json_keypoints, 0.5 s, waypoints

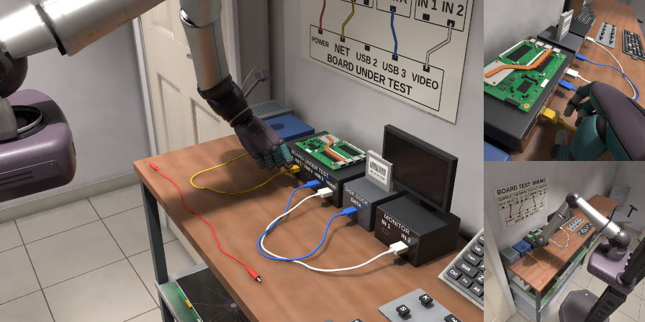R 602 55 45, 38 1 -92, 7 -100 1, 12, tips 17 27 107, 18 65 108, 6 44 65, -10 42 58, -22 41 52. Base. Camera 45 -872 637, 39 79 -47, 88 -47 -5
{"arm": {"points": [555.8, 53.9, 155.6, 600.6, 71.5, 44.5, 602.8, 39.4, 45.0], "thumb": [17.5, 27.4, 107.1], "index": [18.0, 64.9, 108.3], "middle": [6.5, 44.2, 64.8], "ring": [-9.7, 41.9, 57.7], "little": [-22.0, 40.9, 52.2]}, "base": [0.0, 0.0, 0.000]}

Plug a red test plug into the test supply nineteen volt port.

{"arm": {"points": [450.3, 137.8, 168.6, 469.7, 173.5, 54.6, 490.0, 149.3, 54.8], "thumb": [17.5, 28.0, 106.4], "index": [17.2, 65.5, 108.5], "middle": [6.5, 43.2, 73.6], "ring": [-9.7, 40.6, 64.9], "little": [-21.6, 39.9, 58.2]}, "base": [0.1, 0.0, 0.000]}
